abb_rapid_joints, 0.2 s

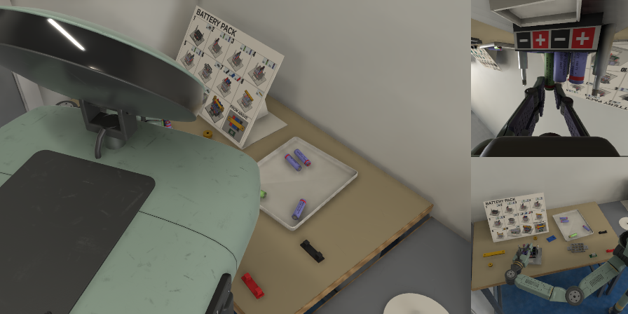R joints -82 66 70 64 35 89 83, 727 282 104, 43 -90 -8, 90 43 -2, 17. Torso joints 620. Base. Camera -229 -298 925, 70 25 -67, 33 -94 0
MoveAbsJ [-82.0,66.4,69.9,63.7,34.9,89.0,82.5], vmax, fine, tool0;
g_MoveTo 16.6;
Set_torso [619.6];
Set_base [0.0,0.0,0.0];

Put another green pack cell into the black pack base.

MoveAbsJ [-82.0,66.1,70.0,63.5,35.1,89.1,82.9], vmax, fine, tool0;
g_MoveTo 0.0;
